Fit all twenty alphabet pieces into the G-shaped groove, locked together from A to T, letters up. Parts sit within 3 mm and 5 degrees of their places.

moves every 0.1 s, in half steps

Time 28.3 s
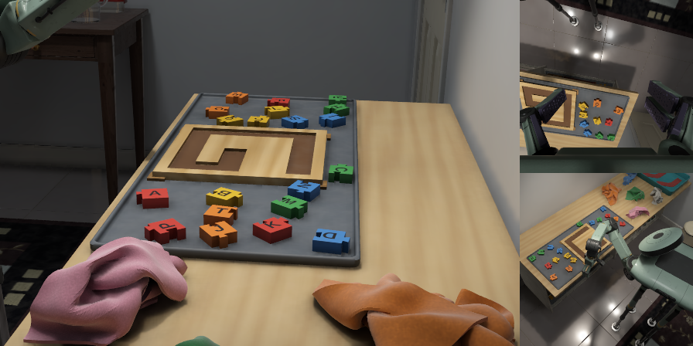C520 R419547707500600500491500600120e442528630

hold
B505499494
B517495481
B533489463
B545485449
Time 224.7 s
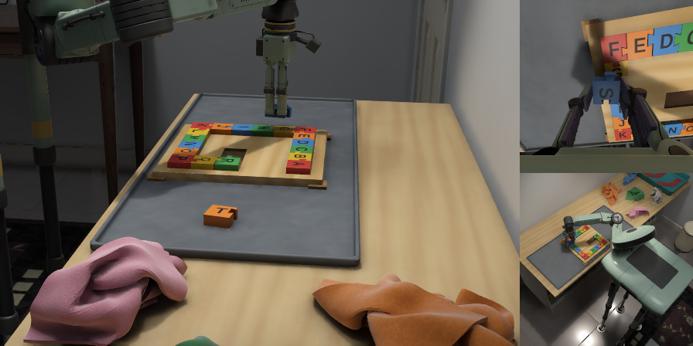C520 R511608656501600500484501401042e451552591

R457498414498406501500
R458500416499408503500
R456500412498406501500
R455500410498404501500
R455502410498406501500e416516467
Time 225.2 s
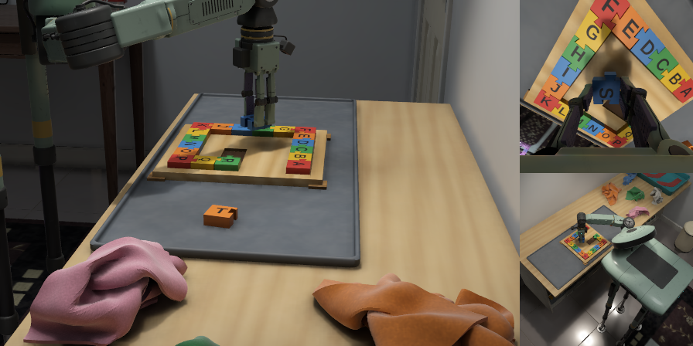C520 R500608634501600500562500422042e432561579

R457506411498408501500e415510472
R458512413498408501500e417518476
R461514421501414502500e422502484
R470516439499434503500e438492491
R478514457498454501500e459500494
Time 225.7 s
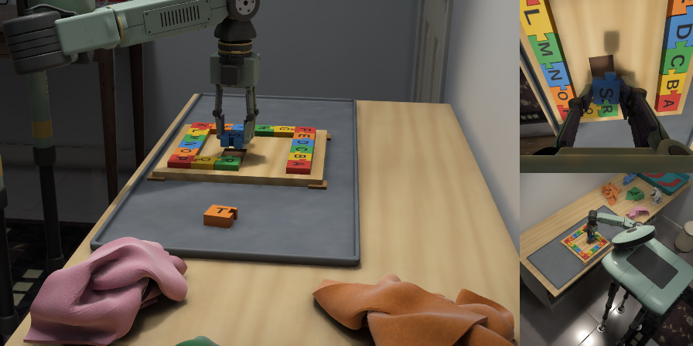C520 R490611614500600500598500481042e411562573

R489512474500474500500
R495508489500488500500
R499504498
hold
hold
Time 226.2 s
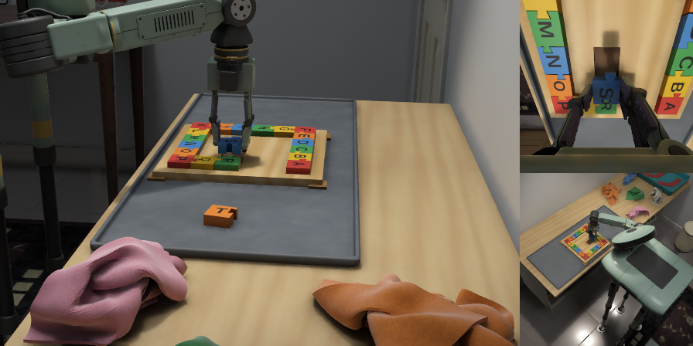C520 R489613612500600500599500490042e408564573

R500504500
R500506500
R500510500
R498512501
hold
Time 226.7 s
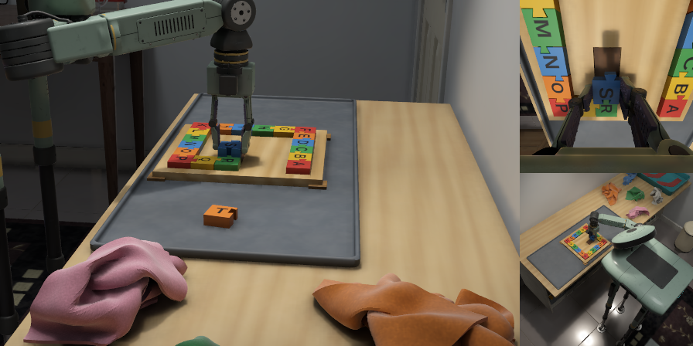C520 R489615612500600500599500490042e408565573

R500502500
hold
hold
R500506500
R500512500
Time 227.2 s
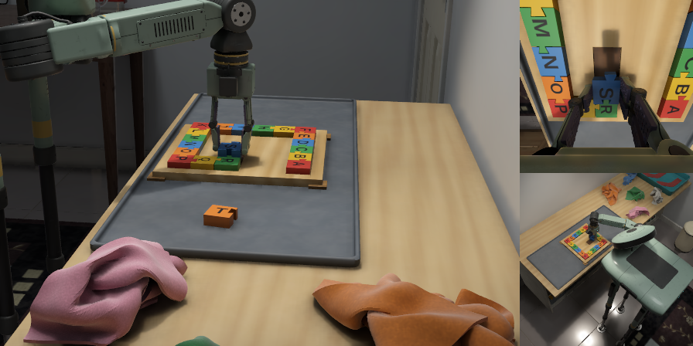C520 R489616612500600500599500490042e408565573

R500514500
R500514500
R500514500
R500514500
hold
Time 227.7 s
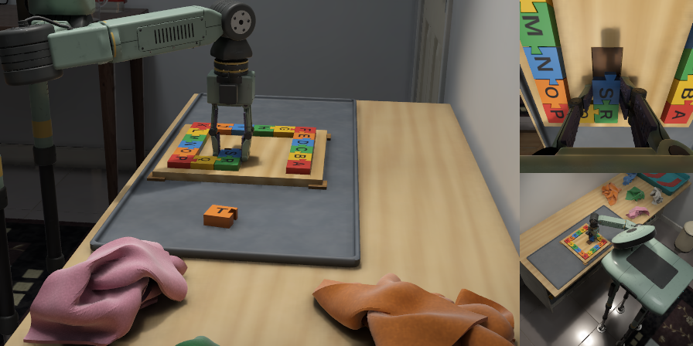C520 R489619612500600500599500490042e408567573

hold
R500504500500500500514
R500504500500500500512
hold
hold
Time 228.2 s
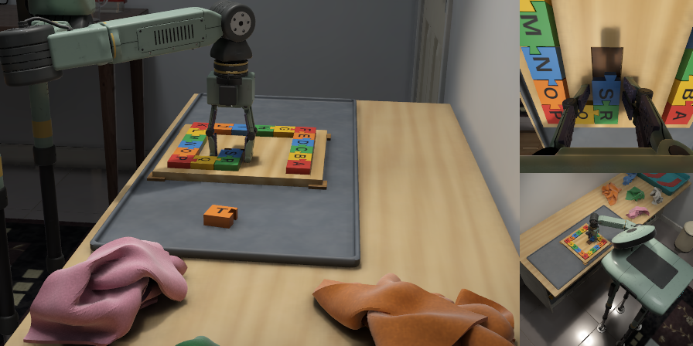C520 R489620612500600500599500490055e408567573

hold
R500494500
R502486499
R501476495500504500500
R501470486500512500500
R499468461500532500500
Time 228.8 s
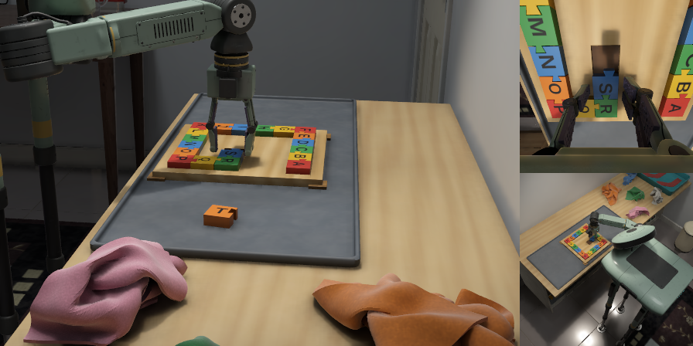C520 R489615610500600500599500486055e407565573

R499470433500552500500
R498474405500572500500
R497480384500586500500
R496490378500592500500
R494500379500592500500
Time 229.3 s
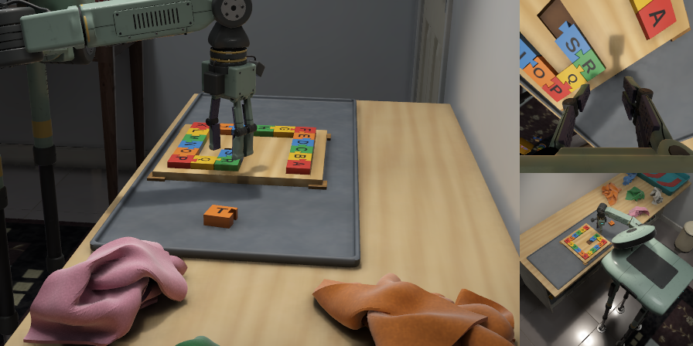C520 R488609586500600501570500429054e400560573

R496506374498596501500
R498508377497594499500
R497514380497590499500
R493520389497582499500
R494522410498566501500
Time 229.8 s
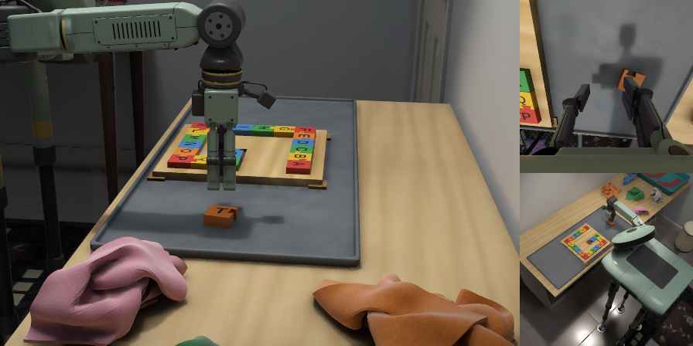C520 R487612554500600501494501400054e399560573

R496522437498546501500
R501518467497524499500
R502514485497510499500
hold
hold
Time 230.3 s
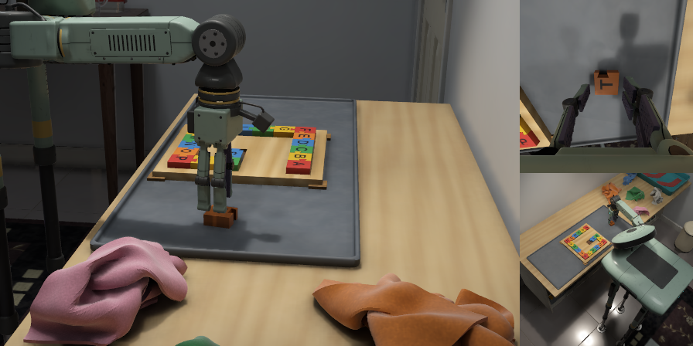C520 R486616545500600500472500404054e401561573

hold
hold
R500508500
R499516498
R497522499
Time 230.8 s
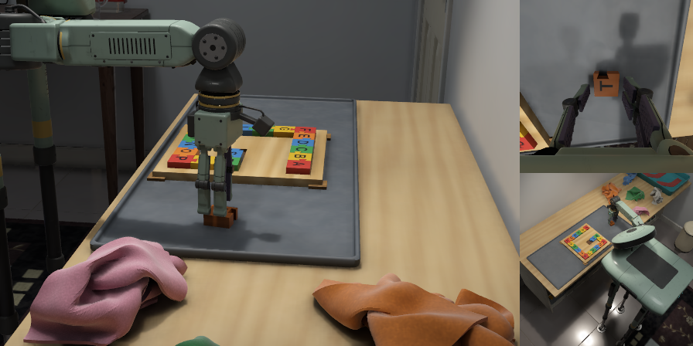C520 R486618545500600500472500404054e401562573

R497520499
R500514500
R502510499500500500479
hold
R500504500
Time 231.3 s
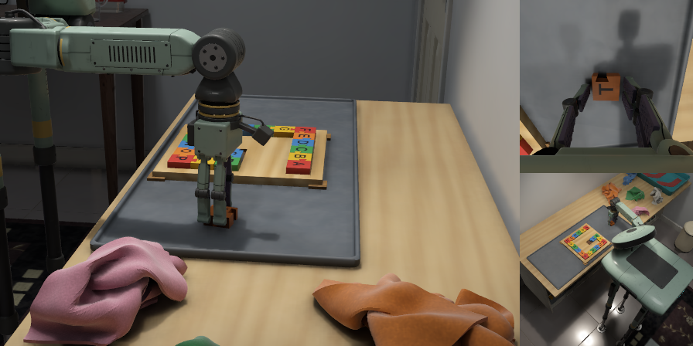C520 R486621545500600500472500404055e401564573

hold
hold
hold
hold
hold
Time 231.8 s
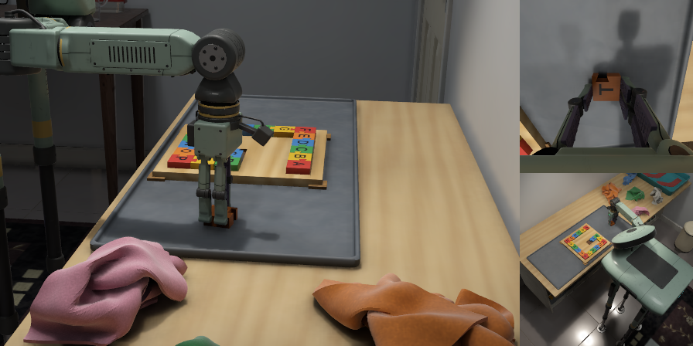C520 R486621545500600500472500404043e400564573

R500498500
R500486500
R500472500
R500456504
R499450510
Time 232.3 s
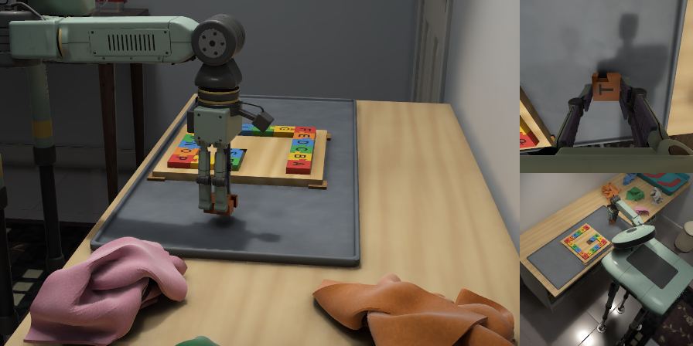C520 R486615545500600500472500404042e401561573

R499452514
R499462514
R500480512
hold
hold
hold
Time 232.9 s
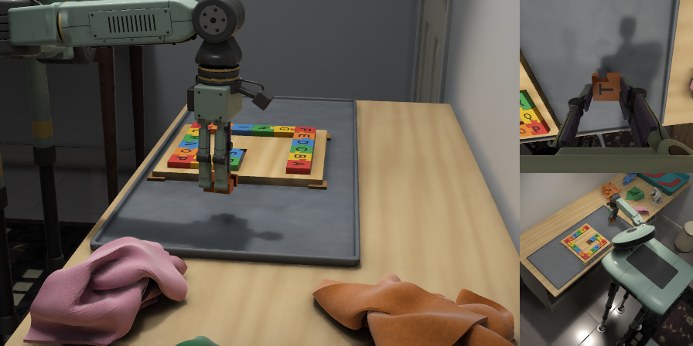C520 R486608548500600500472500404042e400557574

R501500506500504500500
R502500518500510500500
R502498546499526498500
R501498574500542500500e482496502
R503500604500558500500
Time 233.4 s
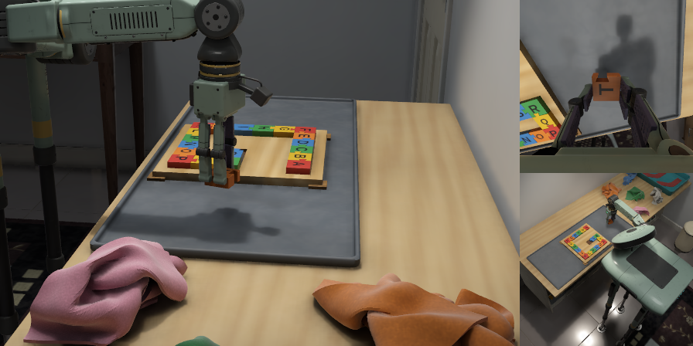C520 R486608557500600499456499410042e398556574

R504502626503568501500
R507500641502574499500
R508498643502576499500
R511500641503574501500
R513504644503576501500e541482506
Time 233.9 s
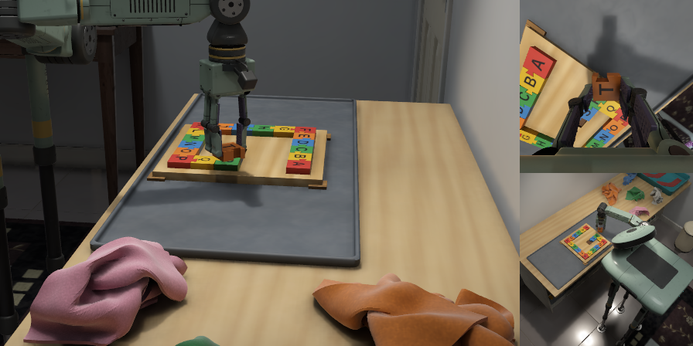C520 R488608592500600499411500455042e399548576

R511508636503572501500e549496503
R507514627502568499500e548490506
R505516600502554499500e544494506
R503516573503538501500e538518498
R502514538503520501500e524528493
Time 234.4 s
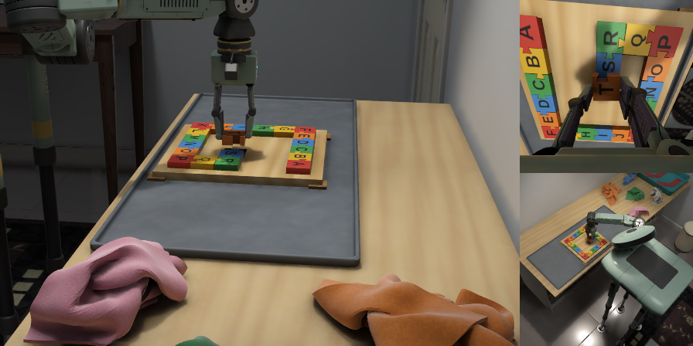C520 R490611621500600499400500507042e411547577

R502510515e511516495
R502506503500502500500e503506498
hold
R500500500
hold
hold
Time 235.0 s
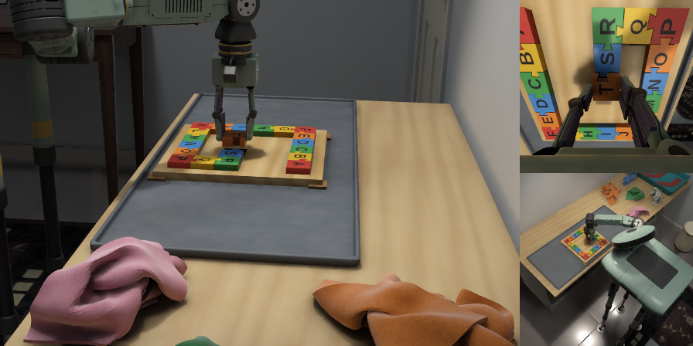C520 R490613622500600500401500510042e413550577

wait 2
R497500499
R496502500
R497506502
R500510500
R500512500
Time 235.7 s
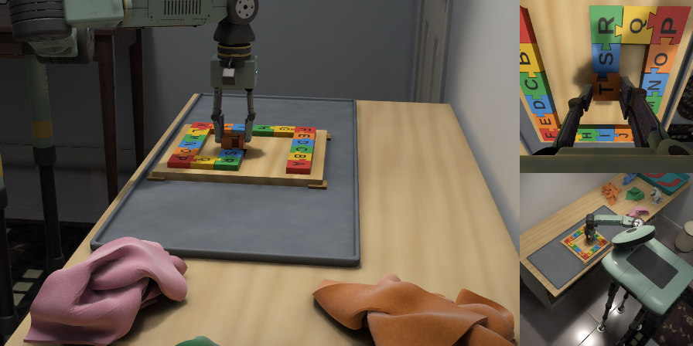C520 R490614623500600500401500510042e412550576

hold
hold
R500500500
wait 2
R500506500
R503512501
R501514502
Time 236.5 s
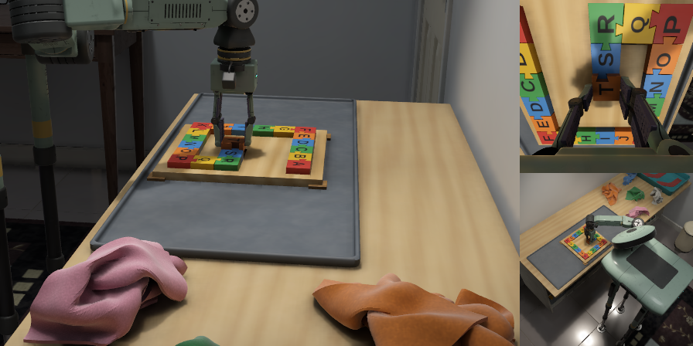C520 R490616623500600500401500510042e413551576

R500512500
R498512501
R500514500
hold
hold
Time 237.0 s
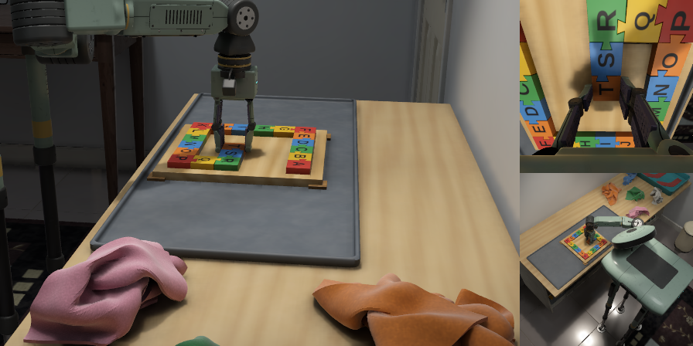C520 R490619623500600500401500510042e413552576

R500502500500500500515
R500502500500500500512
hold
R500500500
R500498500
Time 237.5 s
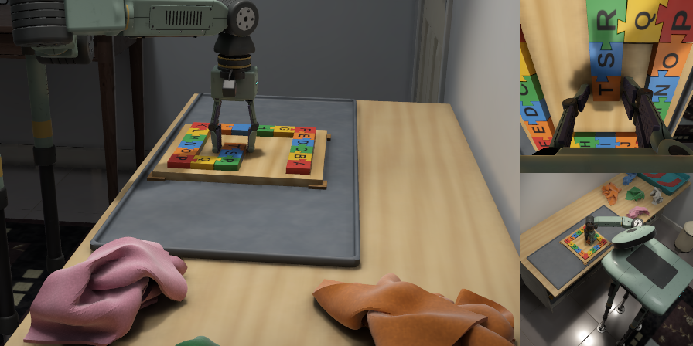C520 R490619623500600500401500510055e413552576

R500490500
R498476501500500500540
R496456500500500500540
R490442504500500500540
R482428509500500500540
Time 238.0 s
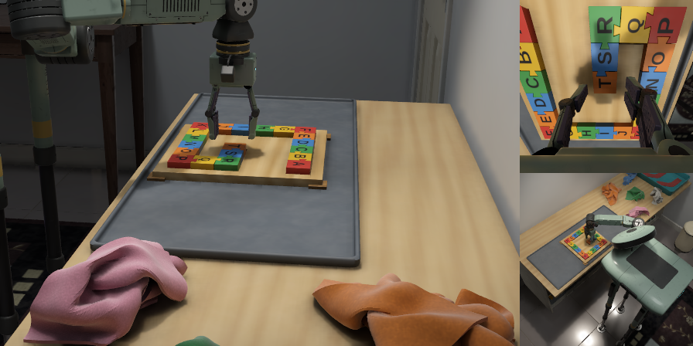C520 R489611623500600500401500510066e411548577

R473418514500500500540
R465414516500500500540e474466511
R461416517500500500538e471470511
R461424517e474472511
R467436515e488492503
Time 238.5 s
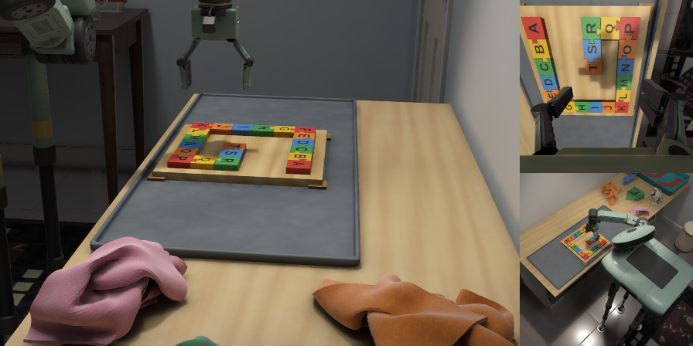C520 R480590627501600500401501511109e404539580

R477452512e504512495
R484466508e506514494
R490484504
hold
R500500500
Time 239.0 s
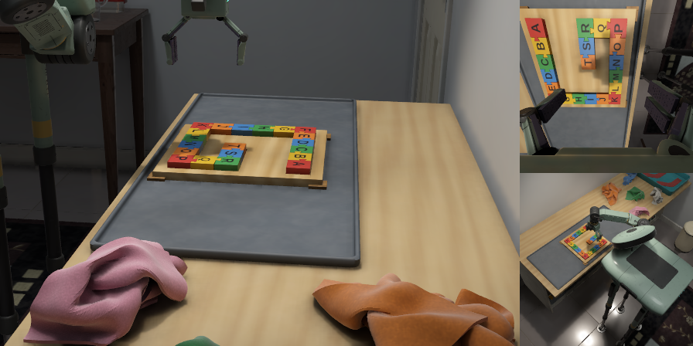C520 R476582629501600500401501511120e403541579

hold
hold
hold
hold
hold
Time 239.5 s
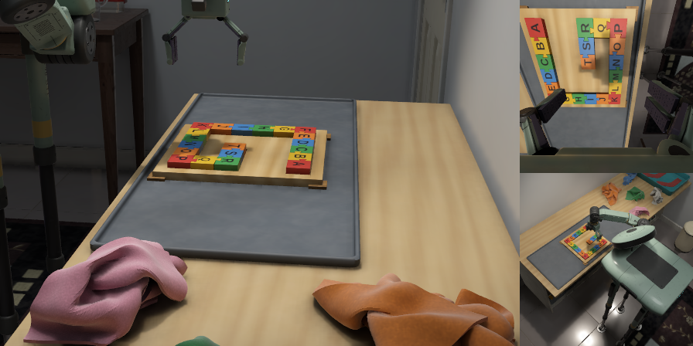C520 R476582629500600500401500510120e404541579

hold
hold
hold
hold
hold
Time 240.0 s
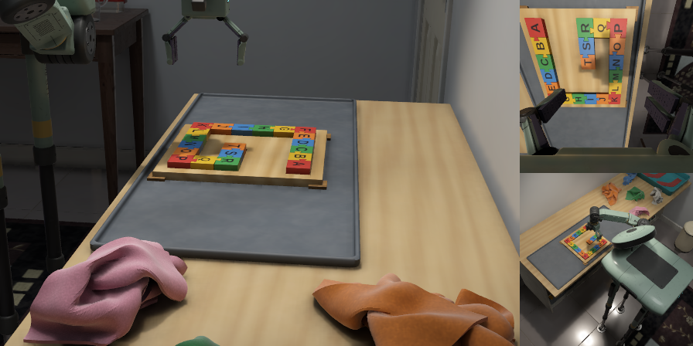C520 R476582629500600500401500510120e404541579

done
